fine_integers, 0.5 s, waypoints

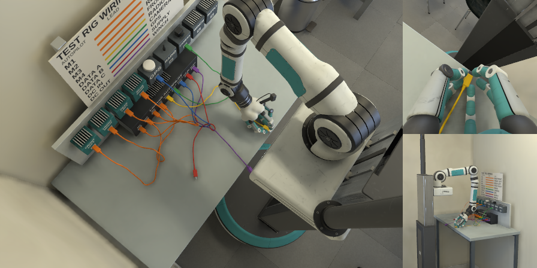R 219 -75 875, -75 -6 -66, 14 96 -24, 27, tips 0 -21 147, 20 -6 147, 13 17 147, -11 19 147, -20 -9 147. Base. Camera 192 420 2126, 16 -24 -96, -79 -61 2
21873,-7469,87508,-2816,-22837,2034,2651,0,-2080,14653,1996,-649,14671,1266,1715,14694,-1072,1880,14665,-1980,-872,14675,0,0,0

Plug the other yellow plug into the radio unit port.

21823,-7471,87359,-2824,-22815,2042,18,0,-612,13753,-204,36,13332,14,-34,13332,39,-67,13259,212,142,13274,20,0,2
